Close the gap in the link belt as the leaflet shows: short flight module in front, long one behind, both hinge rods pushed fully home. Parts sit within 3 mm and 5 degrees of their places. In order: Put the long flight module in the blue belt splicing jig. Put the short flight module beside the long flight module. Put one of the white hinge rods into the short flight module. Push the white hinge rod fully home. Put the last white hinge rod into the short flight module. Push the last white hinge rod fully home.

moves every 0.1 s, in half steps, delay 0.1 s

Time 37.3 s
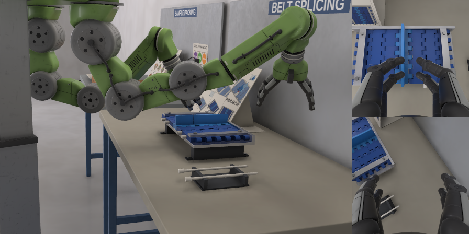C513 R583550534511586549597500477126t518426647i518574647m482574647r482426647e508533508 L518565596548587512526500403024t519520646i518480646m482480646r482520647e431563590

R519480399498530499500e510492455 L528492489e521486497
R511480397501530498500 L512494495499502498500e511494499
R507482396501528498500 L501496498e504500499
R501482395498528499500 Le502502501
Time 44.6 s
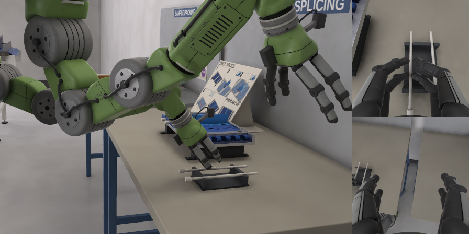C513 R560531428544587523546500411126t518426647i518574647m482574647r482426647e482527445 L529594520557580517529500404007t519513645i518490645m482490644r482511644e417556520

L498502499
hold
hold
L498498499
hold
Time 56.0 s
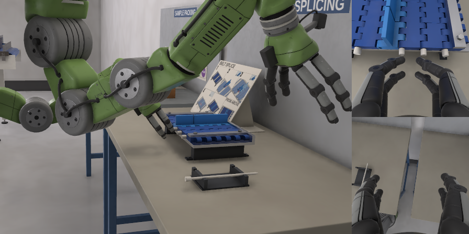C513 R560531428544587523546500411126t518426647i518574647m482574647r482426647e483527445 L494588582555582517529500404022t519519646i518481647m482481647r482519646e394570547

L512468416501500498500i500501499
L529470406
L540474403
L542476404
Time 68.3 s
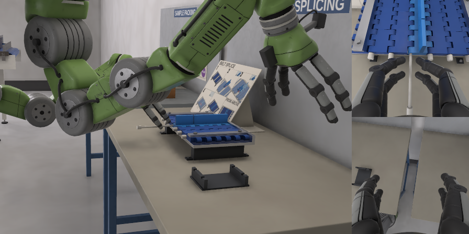C513 R560531428544587523546500411126t518426647i518574647m482574647r482426647e483527445 L489585601557580518530500404020t519518646i518482647m482481646r482519646e392568555

L408500471
L406502473499502502500
L412514487499502504500
L427526501498500506500
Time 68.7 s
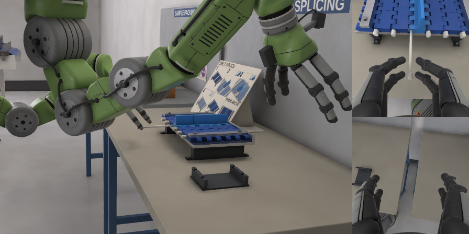C513 R560531428544587523546500411126t518426647i518574647m482574647r482426647e483527445 L471585595558580518529500404020t519518646i518482647m482481646r482519646e379575549

L448528507
L467524508499500504500
L494514509
L520502510
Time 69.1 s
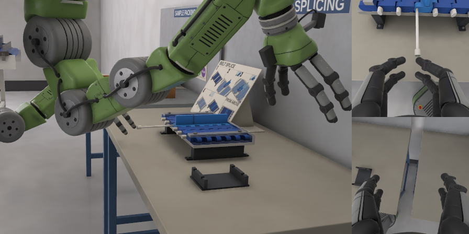C513 R560531428544587523546500411126t518426647i518574647m482574647r482426647e483527445 L459590596556581517529500404020t519518646i518482647m482481646r482519646e371579546

L540498513
L552498516
L557498517
L561498518
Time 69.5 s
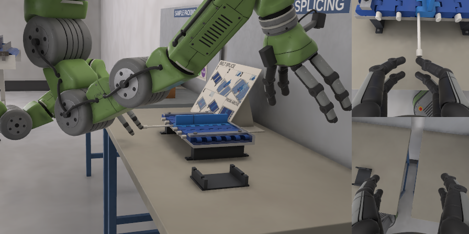C513 R560531428544587523546500411126t518426647i518574647m482574647r482426647e483527445 L467591599555582517529500404020t519518646i518482647m482481646r482519646e377576549

L561498518
L559496518
L552496516
L542496513
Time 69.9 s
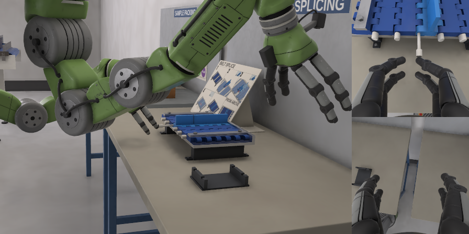C513 R560531428544587523546500411126t518426647i518574647m482574647r482426647e483527445 L481591603555582517529500404020t519518646i518482647m482481646r482519646e387571555

L527498507
L517498505
L512498503
L511496505
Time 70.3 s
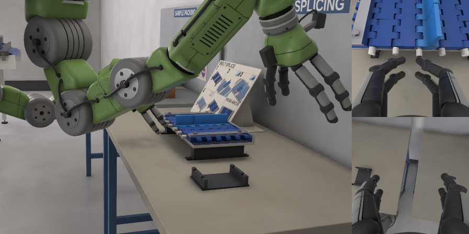C513 R560531428544587523546500411126t518426647i518574647m482574647r482426647e483527445 L488591605555582517529500404020t519518646i518482647m482481646r482519646e393568557

hold
hold
Lt501501501
hold
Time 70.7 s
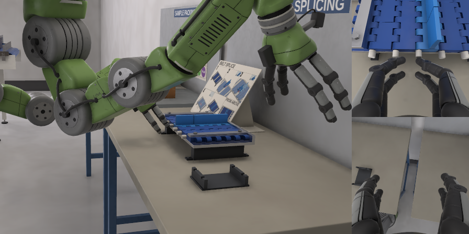C513 R559531428544587523546500411126t518426647i518574647m482574647r482426647e483527445 L489590605555582517529500404020t517518646i518482647m482481646r482519646e394567557

L501498502t502505501i500496500m500497500r500503500
L492492498t502512501i500490500m500491500r500509500
L481484495t502520500i500485500m500486500r500514500
L469472484t501519500i500485500m500486500r500514500
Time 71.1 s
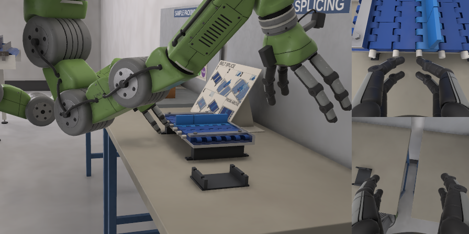C513 R560531428544587523546500411126t518426647i518574647m482574647r482426647e483527445 L489590605555582517529500404028t519522647i518479647m482478646r482522646e393568557

L463460476t500508500i500490500
L470452465t499500500r500505500
L480448459
L486450459
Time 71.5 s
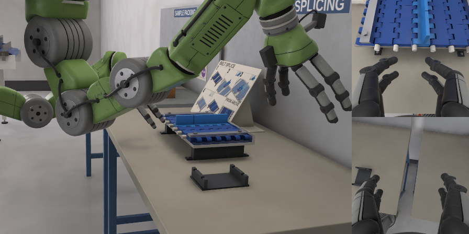C513 R560531428544587523546500411126t518426647i518574647m482574647r482426647e483527445 L483582600556581517529500404057t519538647i518465647m482465646r482535646e390568555

L489454462
L491464471
L491474479
L492486490
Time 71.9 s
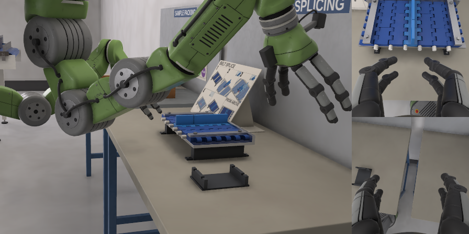C513 R560531428544587523546500411126t518426647i518574647m482574647r482426647e483527445 L481573593555581517529500404056t518536647i518464647m482465646r482536646e390566552

hold
L498498499
hold
hold
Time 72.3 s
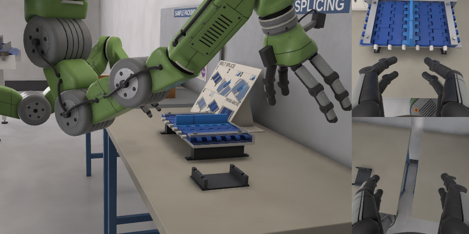C513 R560531428544587523546500411126t518426647i518574647m482574647r482426647e483527445 L480571591555582517529500404056t518536647i518464647m482465646r482536646e391565552

hold
hold
hold
hold
